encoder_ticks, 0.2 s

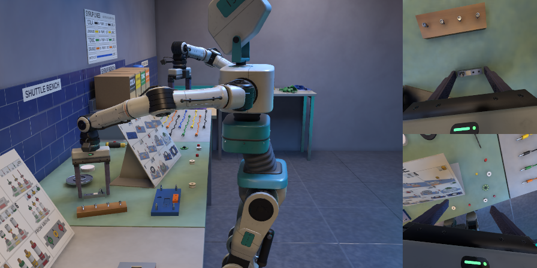R joints 115 46 -89 115 -66 100 -89, 371 -180 258, 0 0 -100, -35 -94 0, 128. L joints 94 44 -116 63 -76 71 -48, 564 387 19, 0 0 -100, 90 44 0, 86. Torso joints 387. Base. Camera -58 1610 565, 17 -95 -24, -98 -18 -1
3357,2577,1036,3356,1298,3182,1036,128,3118,2554,733,2765,1178,2859,1500,86,387,0,0,2048

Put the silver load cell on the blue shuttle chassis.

3357,2577,1036,3356,1298,3182,1036,128,3116,2553,734,2763,1178,2858,1500,63,387,0,0,2048
